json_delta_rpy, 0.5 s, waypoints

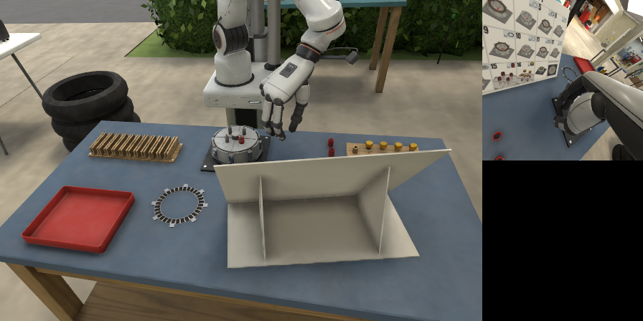R 550 260 120, 0 -2 -100, 70 -71 1, 25, tips 21 43 177, 33 90 178, 9 90 178, -14 57 94, -30 55 85. Base. Camera 1304 316 636, -75 -19 -64, -19 98 -7

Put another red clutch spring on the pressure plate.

{"arm": {"position": {"x": 0.7, "y": 135.0, "z": -45.7}, "rotation": {"roll": 0.5, "pitch": 0.1, "yaw": 0.2}, "grip": 0.19, "thumb": {"thumb_x": 0.2, "thumb_y": 0.3, "thumb_z": 0.7}, "index": {"index_x": 0.0, "index_y": 0.1, "index_z": 0.0}, "middle": {"middle_x": 0.0, "middle_y": -0.4, "middle_z": 0.7}, "ring": {"ring_x": -0.1, "ring_y": 0.0, "ring_z": -0.2}, "little": {"little_x": 0.2, "little_y": 0.5, "little_z": -0.4}}, "base": {"forward": -0.1, "left": 0.0, "turn_left": 0.0}}
